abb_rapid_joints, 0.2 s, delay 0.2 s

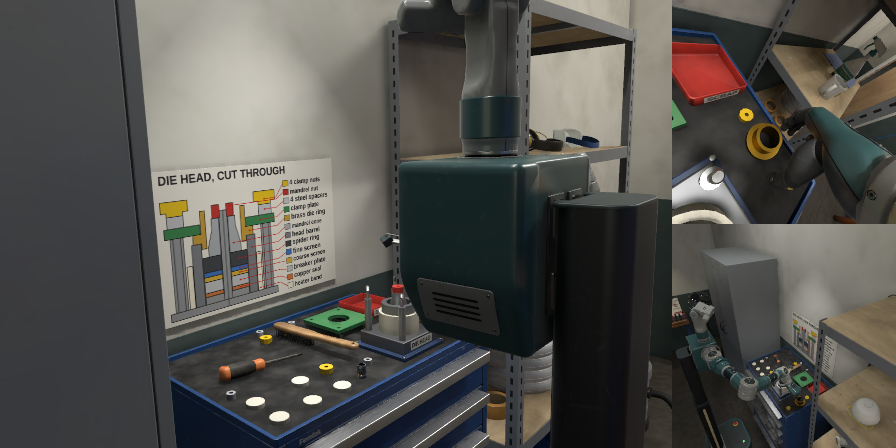R joints 95 79 -116 104 46 -73 103, 479 -479 72, 0 0 -100, 43 -90 0, 70, tips 15 4 125, 23 89 126, 6 89 125, -10 40 67, -21 39 60. Torso joints 850. Base. Camera -296 634 496, 69 -70 -16, -72 -70 -4
MoveAbsJ [94.5,79.4,-116.3,104.0,46.1,-72.9,103.1], vmax, fine, tool0;
g_MoveTo 70.0;
Set_thumb [15.1,4.2,124.8];
Set_index [23.2,89.2,125.5];
Set_middle [6.1,89.2,125.2];
Set_ring [-9.8,40.1,66.6];
Set_little [-20.7,38.9,59.8];
Set_torso [850.3];
Set_base [0.0,0.0,0.0];

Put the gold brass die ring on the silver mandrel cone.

MoveAbsJ [94.2,74.7,-114.0,97.2,50.4,-76.6,105.5], vmax, fine, tool0;
g_MoveTo 70.5;
Set_thumb [15.2,3.8,124.8];
Set_index [23.2,89.4,125.5];
Set_middle [6.1,89.6,125.9];
Set_ring [-9.9,40.1,66.7];
Set_little [-20.4,38.9,59.7];
Set_base [-0.1,-0.1,0.0];
